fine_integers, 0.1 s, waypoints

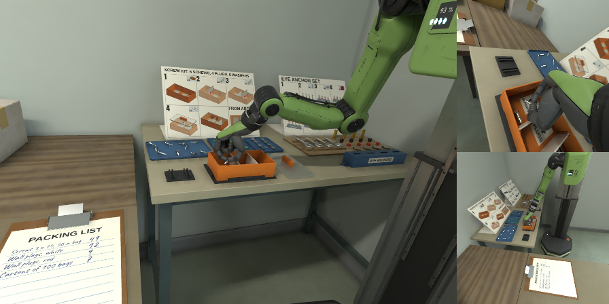R 400 -305 836, -3 9 -100, 76 -65 -8, 0, tips 18 37 106, 19 53 108, 7 44 63, -10 43 56. Base. Camera 555 384 1156, -20 -90 -37, -98 17 11
40050,-30488,83620,-27707,-12683,-193,0,1752,3706,10620,1890,5333,10820,683,4443,6314,-999,4336,5616,0,0,0

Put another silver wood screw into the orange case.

41922,-33286,85685,-28212,-13564,249,721,1754,3084,10669,1796,6278,10810,682,4393,6869,-998,4177,6072,-1,-2,10
